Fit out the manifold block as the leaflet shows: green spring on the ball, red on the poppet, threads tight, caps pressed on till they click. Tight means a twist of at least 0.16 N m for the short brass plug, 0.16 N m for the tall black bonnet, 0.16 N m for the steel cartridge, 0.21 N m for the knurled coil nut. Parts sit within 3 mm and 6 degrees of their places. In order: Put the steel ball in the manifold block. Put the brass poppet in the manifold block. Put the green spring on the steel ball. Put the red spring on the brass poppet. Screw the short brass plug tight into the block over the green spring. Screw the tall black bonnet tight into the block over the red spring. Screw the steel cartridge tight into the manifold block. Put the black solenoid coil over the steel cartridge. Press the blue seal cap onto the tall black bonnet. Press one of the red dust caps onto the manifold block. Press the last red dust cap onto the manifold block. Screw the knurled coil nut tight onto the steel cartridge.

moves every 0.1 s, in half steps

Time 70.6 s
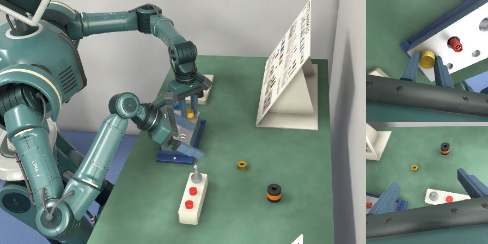C535 R497694500575565511514500401110e417699444 L490718570501600500411501454028e460667638

L500500500498610501500
L500500500498610501500
L500500500500610500500
L500500500500610500500
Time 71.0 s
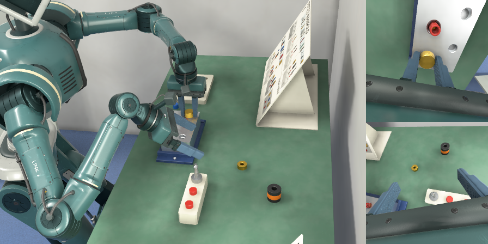C535 R497694500575565511514500401110e417699444 L490718570501600500406501533028e460666638

L500500500500610503500
L500500500500610503500
L500502500500610500500
L500502500500610500500
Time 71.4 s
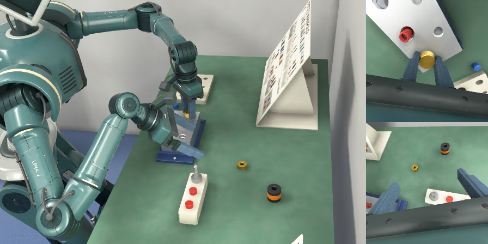C535 R497694500575565511514500401110e417699444 L490718570501600500451500587028e460665638

L500502500498610501500
L500502500498610501500
L500502500500610500500
L500502500500610500500
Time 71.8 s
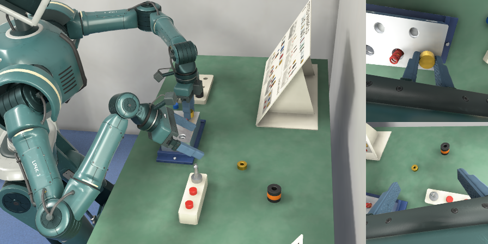C535 R497694500575565511514500401110e417699444 L490719570501600500539500592028e460664638

L500502500500610500500
L500502500500602500500
L500500500501566502500
hold
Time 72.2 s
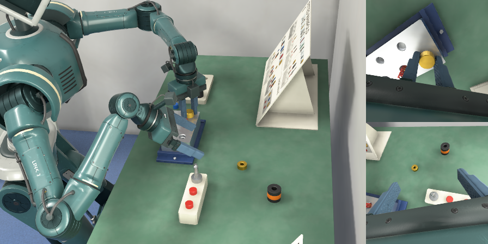C535 R497694500575565511514500401110e417699444 L490719570500600501584499554028e460664638

L500500500500504500500
hold
L500500500500498500514
L500500500500488500507
L500500500500472500500
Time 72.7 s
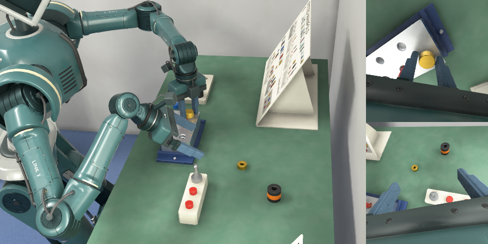C535 R497694500575565511514500401110e417699444 L490719570500600501582499557038e460664638

L500500500500436500500
L500500500500404500500
L500500500500392500500
L500500500500388500500
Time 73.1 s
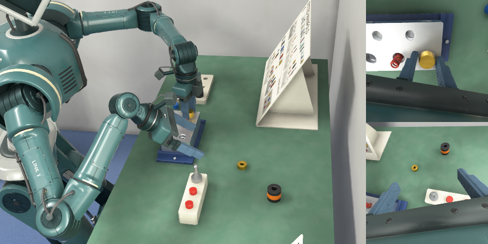C535 R497694500575565511514500401110e417699444 L490719570500600500534500594035e460664638

L500500500502388499500
L500500500502388499500
L500500500500388500500
L500500500500388500500
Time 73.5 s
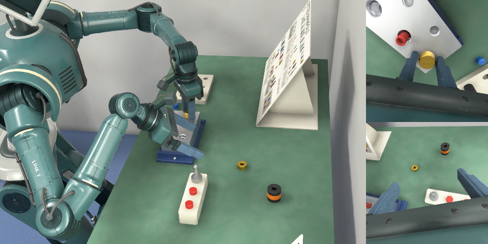C535 R497694500575565511514500401110e417699444 L490719570500600500453500588035e460665638

L500500500502388499500
L500500500502388499500
L500500500500388497500
L500500500499386498500
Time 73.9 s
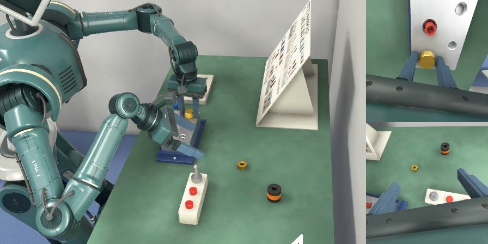C535 R497694500575565511514500401110e417699444 L490719570501600501403500525035e460666638

L500500500500388500500
L500500500500388500500
L500500500502388499500
L500500500502388499500
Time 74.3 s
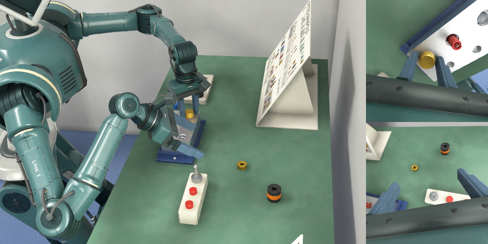C535 R497694500575565511514500401110e417699444 L490719570501600500417501445035e460667638

L500500500500388500500
L500500500500386500500
L500500500500388500500
L500500500502388499500
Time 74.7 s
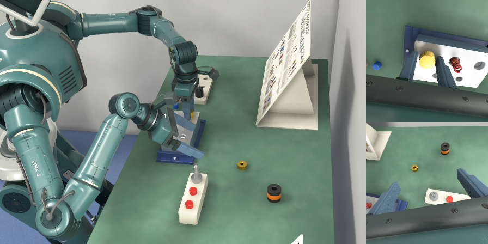C535 R497694500575565511514500401110e417699444 L490719570500600500485500401035e459668638

L500500500502386499500
L499500498500388500500
L499500498500388500500
L500500500500388500500
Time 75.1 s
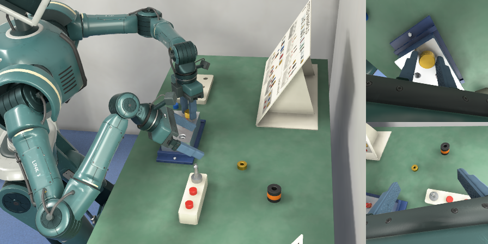C535 R497694500575565511514500401110e417699444 L490719570500600500563500423035e459670637

L500500500500386500500
L501500502502392499500
L500500500502410499500
L499500498500436500481
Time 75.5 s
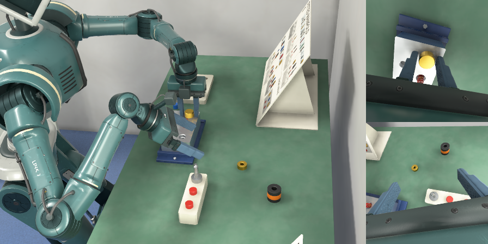C535 R497694500575565511514500401110e417699444 L490719570501600501599499489035e459671637

L500500500500468500500
L500500500500502500500
L500500500500548500500
L500500500500586500500
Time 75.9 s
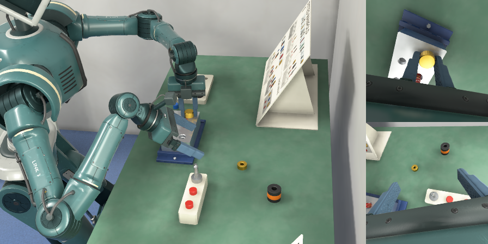C535 R497694500575565511514500401110e417699444 L490719570501600500599499488028e459672637

L500500500501604502500
L500500500500608503500
L500500500498606501500
L500500500500606500500
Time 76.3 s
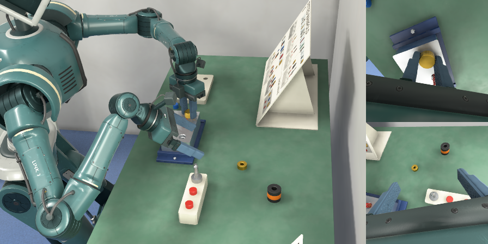C535 R497694500575565511514500401110e417699444 L490719570500600500562500422028e459670638

L500500500500608500500
L500500500498608501500
L502500499500606500500
L502500499500606500500
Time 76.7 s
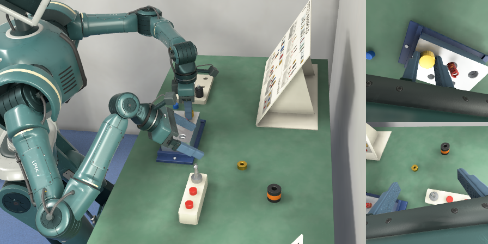C535 R497694500575565511514500401110e417699444 L490719570500600501488501401028e459668638

L502500499498606501500
L500500500498608501500
L500500500498608501500
L500500500500606500500
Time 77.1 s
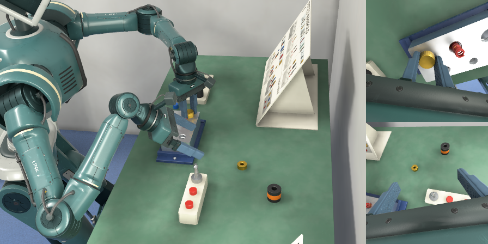C535 R497694500575565511514500401110e417699444 L490719570500600500421500439029e460667638

L500500500500596500500
L500500500498584501500
L500500500498566501500
L500500500500552500500
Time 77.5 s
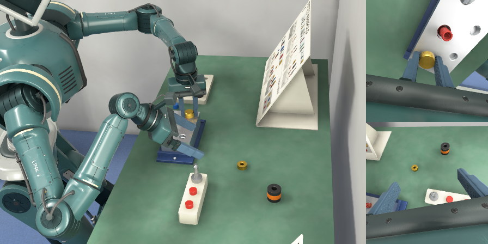C535 R497694500575565511514500401110e417699444 L490719569500600500400500495029e460666638

L500500500500532500500
hold
hold
L500500500500504500500
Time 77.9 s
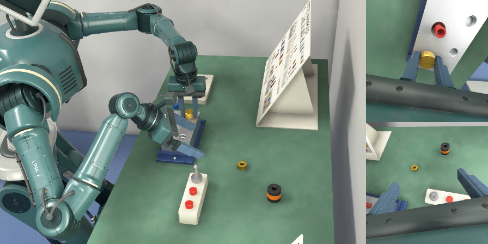C535 R497694500575565511514500401110e417699444 L490719569501600500400501509028e460666638

L500500500500510500500
L500500500500528500500
L500500500500548500500
L500500500500562500500
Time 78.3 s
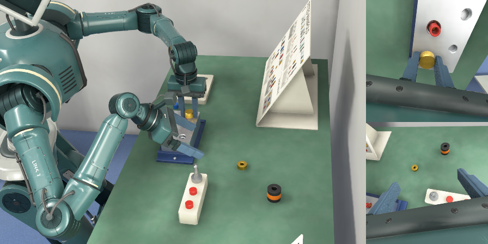C535 R497694500575565511514500401110e417699444 L490719569501600500404501528028e460666638

L500500500500570500500
L501500502500564503500
L500500500500554503500
L500500500500532500500
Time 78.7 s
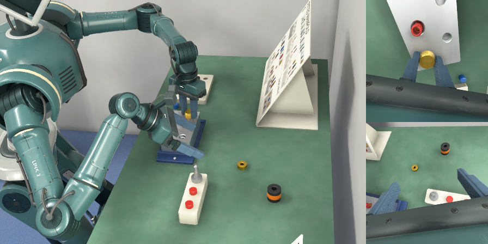C535 R497694500575565511514500401110e417699444 L490719570500600500426500568029e460666638

hold
hold
L500500500500500500515
L500500500500500500510
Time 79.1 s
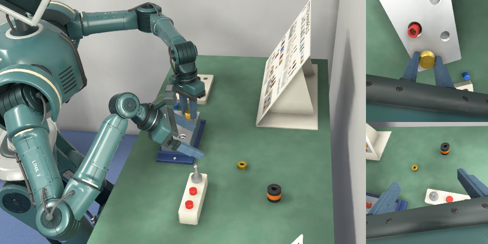C535 R497694500575565511514500401110e417699444 L490719570500600500429500571029e460666638

hold
hold
hold
hold
L500500500500484500500
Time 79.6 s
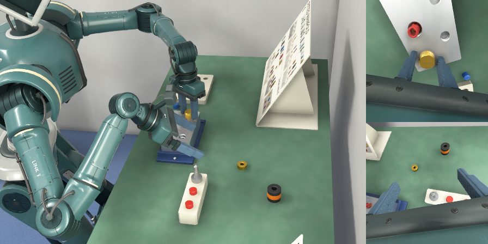C535 R497694500575565511514500401110e417699444 L490719570500600500429500570038e460666638

L500500500500462500500
L500498500500432500500
L500496500500408500500
L500496500500398500500
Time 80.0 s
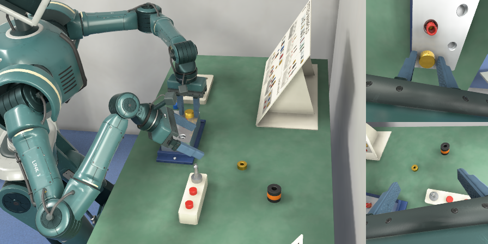C535 R497694500575565511514500401110e417699444 L490718570500600500403500522038e460666638

L500496500500394500500
L500496500501394502500
L500498500501402502500
L500498500500438500500
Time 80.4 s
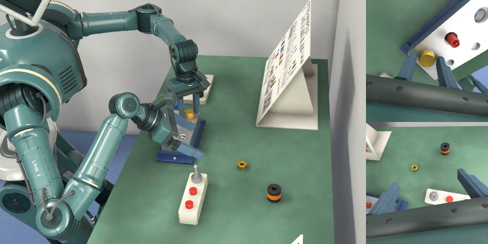C535 R497694500575565511514500401110e417699444 L490717570500600500412500452038e460666638

hold
L500500500
L500500500500500500500
hold
L500496500
L501474502500498500500
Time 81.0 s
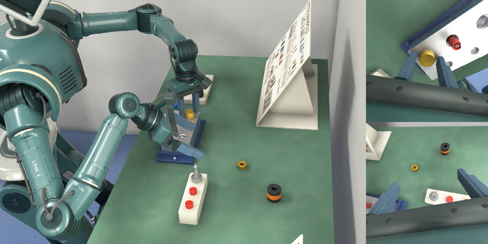C535 R497694500575565511514500401110e417699444 L490717570500600500415500448038e460666638

L502452506500494500505
L503456520502482499500
L505472532500470500500
L506490536500464500500
